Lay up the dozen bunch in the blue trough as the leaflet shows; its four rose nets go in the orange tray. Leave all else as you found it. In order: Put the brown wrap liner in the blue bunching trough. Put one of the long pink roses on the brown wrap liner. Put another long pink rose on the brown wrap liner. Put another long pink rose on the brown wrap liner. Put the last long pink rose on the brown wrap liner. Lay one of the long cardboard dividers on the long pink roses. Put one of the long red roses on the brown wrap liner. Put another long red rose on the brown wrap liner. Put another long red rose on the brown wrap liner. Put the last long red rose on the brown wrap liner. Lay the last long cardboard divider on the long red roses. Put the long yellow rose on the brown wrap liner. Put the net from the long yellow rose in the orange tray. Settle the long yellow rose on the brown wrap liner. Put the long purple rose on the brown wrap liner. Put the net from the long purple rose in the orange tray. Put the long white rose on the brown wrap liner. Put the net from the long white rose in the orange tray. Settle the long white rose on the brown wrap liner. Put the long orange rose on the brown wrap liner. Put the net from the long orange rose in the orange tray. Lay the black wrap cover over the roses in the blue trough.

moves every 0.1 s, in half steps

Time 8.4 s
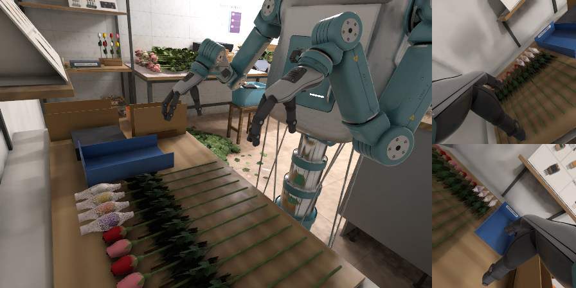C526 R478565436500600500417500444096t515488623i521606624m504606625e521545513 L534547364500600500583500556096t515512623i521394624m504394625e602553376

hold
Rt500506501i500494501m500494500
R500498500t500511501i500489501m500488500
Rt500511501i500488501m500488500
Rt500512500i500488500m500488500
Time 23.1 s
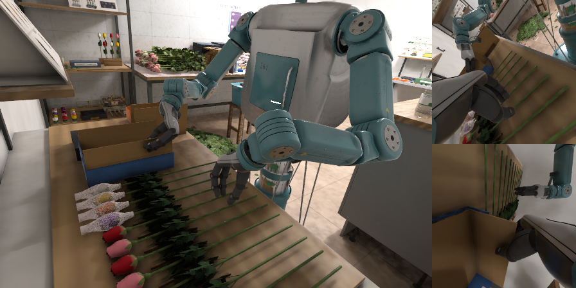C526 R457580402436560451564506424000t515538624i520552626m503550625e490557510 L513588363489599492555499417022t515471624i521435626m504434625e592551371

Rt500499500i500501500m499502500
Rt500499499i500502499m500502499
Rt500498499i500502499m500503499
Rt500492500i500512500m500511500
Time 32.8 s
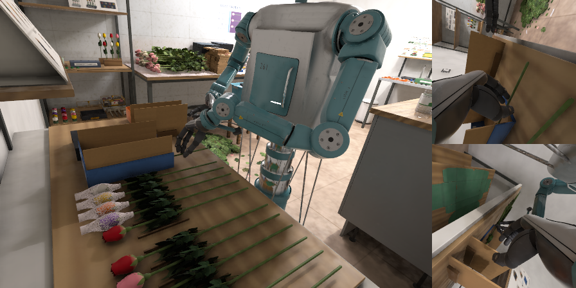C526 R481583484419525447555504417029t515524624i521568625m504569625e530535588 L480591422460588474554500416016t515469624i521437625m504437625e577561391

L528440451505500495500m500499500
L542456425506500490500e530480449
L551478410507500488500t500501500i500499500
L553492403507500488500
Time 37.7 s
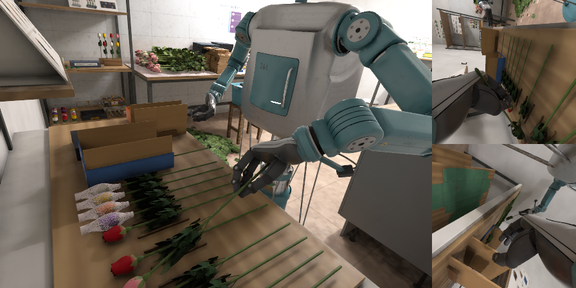C526 R481583484419525447555504417029t515524624i521568625m504569625e530535588 L519571344446576465554499416000t515455623i522448625m504450624e623537363

L492462548484500527500t502490496i498508497m500503498
L478470572489502520500t501496499i499504499m500501500
L461478589495502512500e482532517
L448484594497500505500e458546519
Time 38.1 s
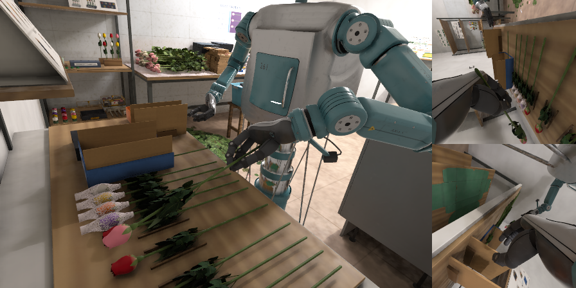C526 R481583484419525447555504417029t515524624i521568625m504569625e531535588 L514563358434562458553499416000t514456623i522448625m504450625e626540367

L446486595499500502500t502494498i499505498m501502499e444552523
L448486594499500504500e439552526
L450486594499500504500m500503499e434552534
L452484593e428550540
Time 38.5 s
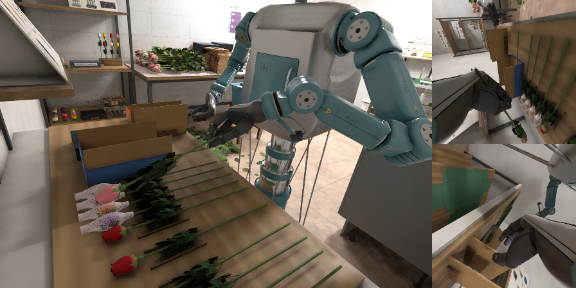C526 R481583484419525447555504417029t515524624i521568625m504569625e531535588 L502560378433560457554500416000t515457623i521448625m504450625e613552372

L453484595497500503500e425548547
L451486596497500505500e423542551
L448484594e419536554
L448484592499502502500e418528559
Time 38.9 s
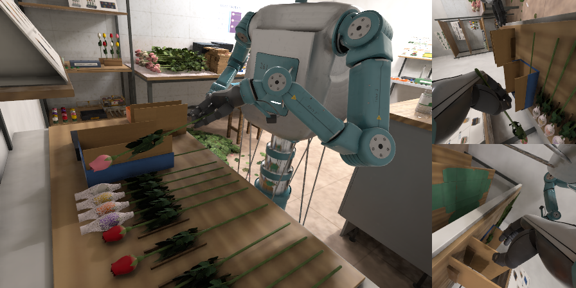C526 R481583484419525447555504417029t515524624i521568625m504569625e531535588 L493557395431558456554500416000t515457623i521448625m504450625e595561383

L448486592499502502500e419522563
L448488594
L448492594e427500544
L454494585t501493498i499506498e434484515
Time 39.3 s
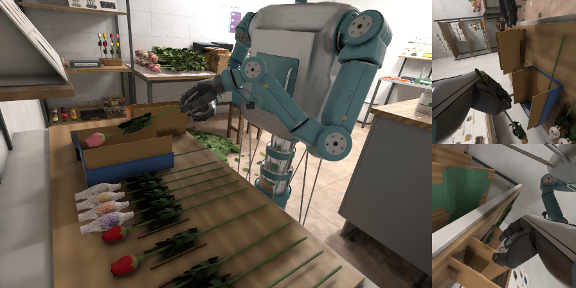C526 R481583484419525447555504417029t515524624i521568625m504569625e531535588 L480554418431557456554500416000t515457623i521448625m504450625e578563395

L462496568t502491497i499507497m501503498e442476499
L472498551t502488496i499508497m501504498e454478491
L482498534t502486495i499509496e470486497
L492500519t502491497i500506498m500503499
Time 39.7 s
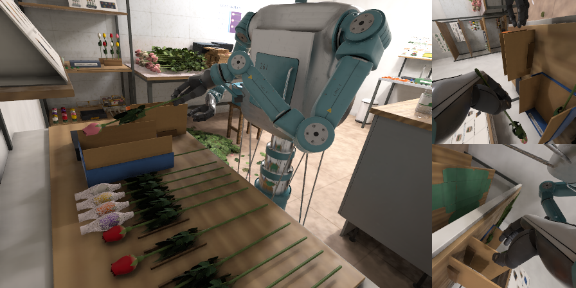C526 R481583484419525447555504417029t515524624i521568625m504569625e531535588 L473553429431557455554500416000t514456624i521448625m504450625e568559395

L498500507t502494498i500505498
Lt502493498
Li499506498
hold
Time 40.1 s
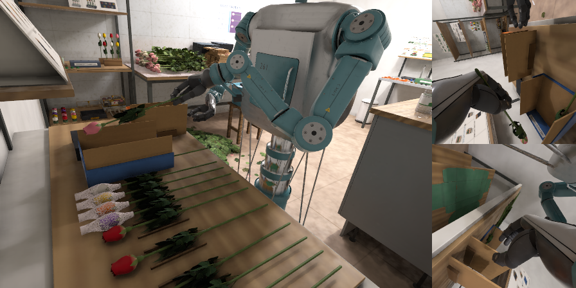C526 R481583484419525447555504417029t515524624i521568625m504569625e531535588 L473553430430557456554500416000t515456624i521448625m504450625e568559395

L505516497500506500500
L509536494500512500500
L506564492500512500500
L500588494
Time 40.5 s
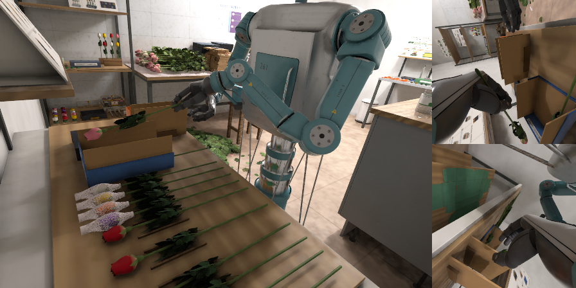C526 R481583484419525447555504417029t515524624i521568625m504569625e530535588 L474558429428557459549500413000t515457624i521448625m504450625e573560392

L499594496
L498586499t502491497i499507497
L498572499501500498500
L498560501504498493500t501492497i500506498
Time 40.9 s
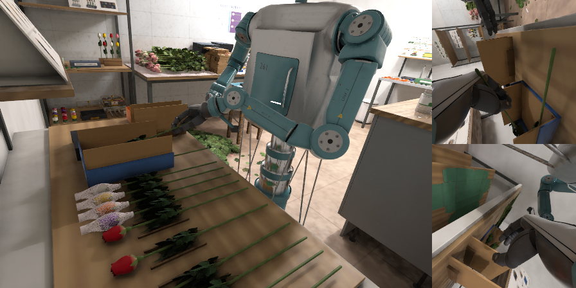C526 R481583484419525447555504417029t515524624i521568625m504569625e530535588 L473577429428557461548500412000t514457624i521448625m504450625e580563393

L501550502510498483500
L502542501516496473500
L502538499518496466500t501494498m500502499
L502538499518496466500i499505498
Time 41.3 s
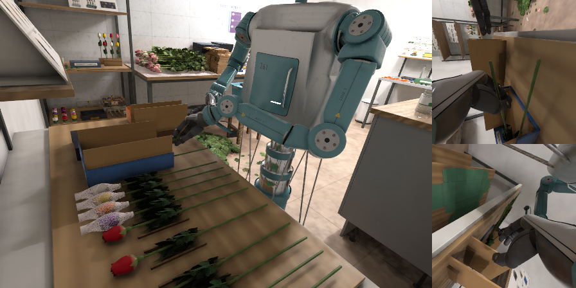C526 R481583484419525447555504417029t515524624i521568625m504569625e531535588 L474589429441573466550500413000t514456624i522448626m504451625e577562394

L502534499517496471500i499506498
L504530499514496476500t502493498
L503522497511496480500
L501516498507498486500
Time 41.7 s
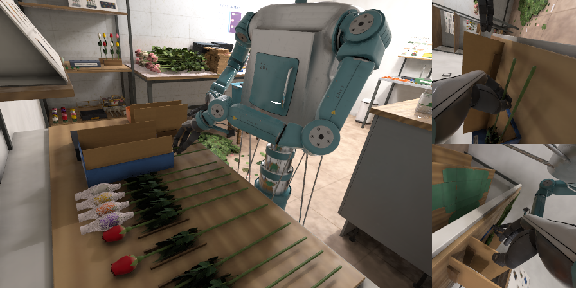C526 R481583484419525447555504417029t515524624i521568625m504569625e531535588 L475596429456586473553500415000t514456624i522448626m504451625e572561394

L500508500t501496498i499503498m500499499
L499504502501500498500t501505499i500496499m500492500
Lt501511500i500487501m500490500
Lt501512501i500490500m500490500
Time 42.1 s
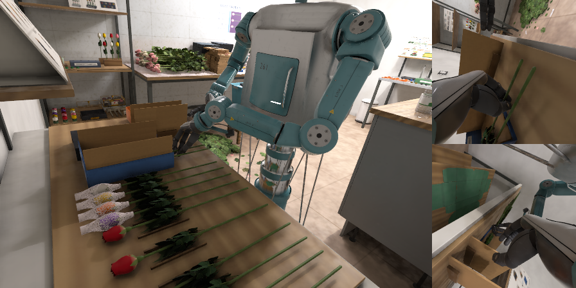C526 R481583484419525447555504417029t515524624i521568625m504569625e531535588 L475597429459587474553500415001t515460623i521444625m504444625e571560394

Lm500493500
hold
hold
L500476500
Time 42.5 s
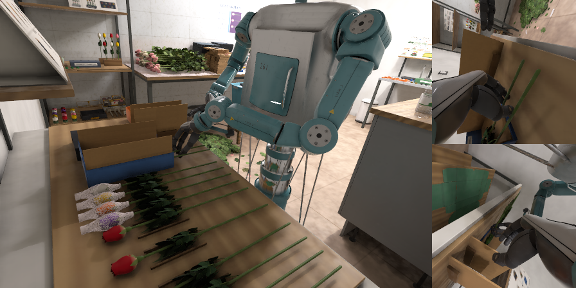C526 R481583484419525447555504417029t515524624i521568625m504569625e531535588 L475597429459587474553500415016t515469624i521438625m504437625e571560394

L503452495
L512440474501500498500
L524444450503498495500t500501500
L539464428504498493500e531486453
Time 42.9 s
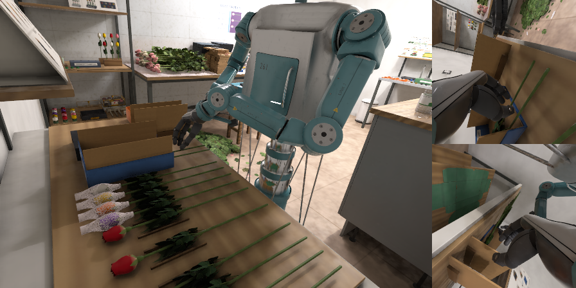C526 R481583484419525447555504417029t515524624i521568625m504569625e530535588 L478586424460588475553500415017t515469624i521437625m504437625e572558388

L548486415506498490500i500499500m500499500
L553496410506498490500
L555498409506498490500
L553500410508500490500
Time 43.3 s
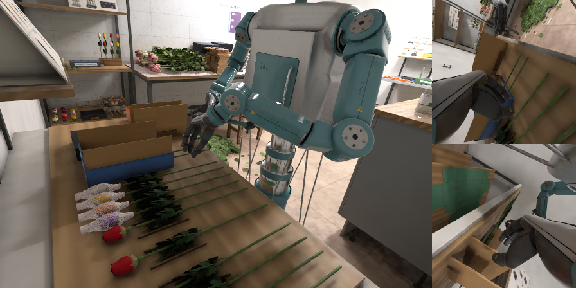C526 R481583484419525447555504417029t515524624i521568625m504569625e530535588 L489584406466592478554500416018t515470624i521437625m504436625e583554377

L548500409508500490500t500501500
L548498407506498490500
L550496406505498488500i500499500m500499500
L550494408505498488500
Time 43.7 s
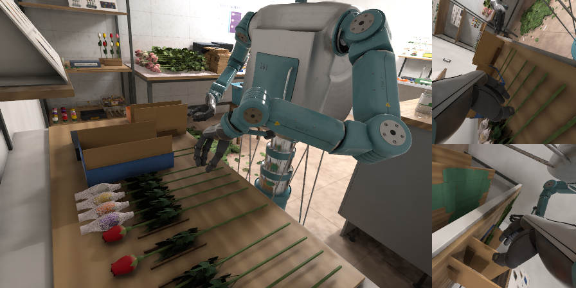C526 R481583484419525447555504417029t515524624i521568625m504569625e530535588 L499584389472594482555500416019t515470624i521437625m504436625e594548367

L550496408506498490500
L550498408506498490500
L550500406506498490500t500501500
L552498408506498490500
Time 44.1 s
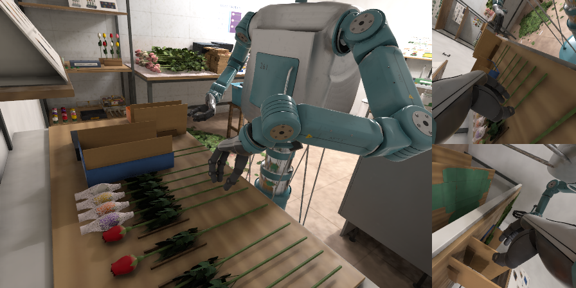C526 R481583484419525447555504417029t515524624i521568625m504569625e530535588 L512583367480597487556500417020t515471624i521436625m504435625e602541362

L552496408506498490500
L552496408506498490500
L549502411504498491500i500499500m500499500
L542514423502500493500
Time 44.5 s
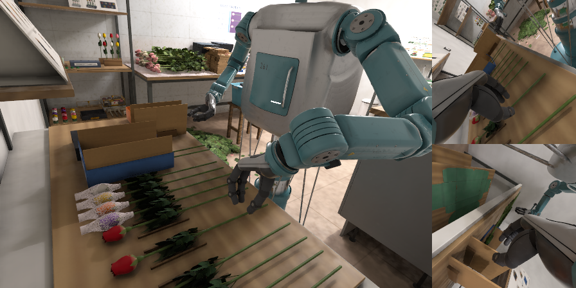C526 R481583484419525447555504417029t515524624i521568625m504569625e530535588 L522582350486599491557500418021t515471624i521436625m504435625e605536358

L534526439502500493500
L523528461
L513524478
L506514490
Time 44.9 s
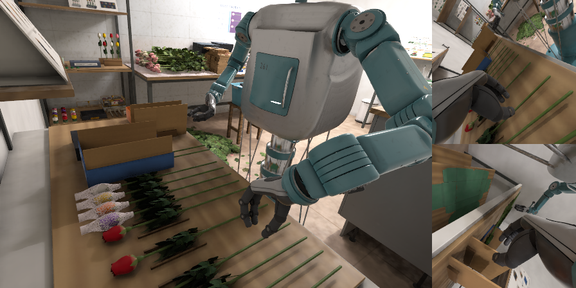C526 R481583484419525447555504417029t515524624i521568625m504569625e530535588 L529587339489599493557500418022t515471624i521435625m504435625e604535358

hold
hold
hold
hold
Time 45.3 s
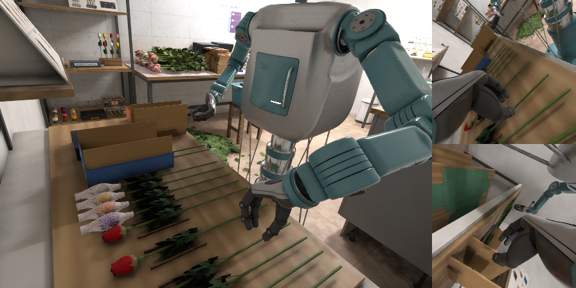C526 R481583484419525447555504417029t515524624i521568625m504569625e530535588 L529588338489599492557500418022t515471624i521435625m504434625e604535358

L498514499
L495528497t500499500i500501500m500501500
L493536498501500502500t500496499i500502500
L495536497t500498500m500502500
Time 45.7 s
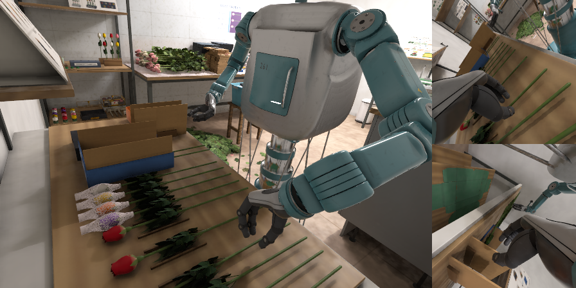C526 R481583484419525447555504417029t515524624i521568625m504569625e531535588 L528593337489599492557500418020t515470624i521436625m504435625e602537359

L498530499t500496499
L498520499t501492498i500504499m500503499
L499510498t500497500i500504500m500505500
L499504498i500504500
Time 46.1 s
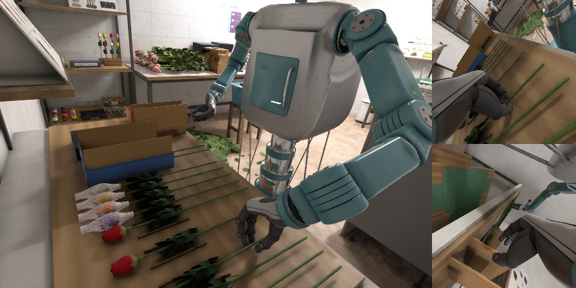C526 R481583484419525447555504417029t515524624i521568625m504569625e530535588 L528598337489599492557500418010t516464623i521440625m504439625e600539360

L500504500t499500501i500503500m500504500
Lt499498501i500504500m500505500
Lt500497500i500504500m500505500
Lt500496500i500504500m500505500
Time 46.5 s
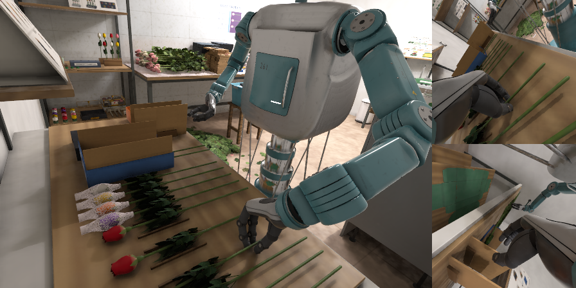C526 R481583484419525447555504417029t515524624i521568625m504569625e530535588 L528598337488599492557500418004t515463624i521444625m504445625e600539360

Lt500495500i500504500m500505500
Li500504500m500502500
L500498500498498501500t500499499i500502500
L501484502494498508500t501492497i499504498m501504498
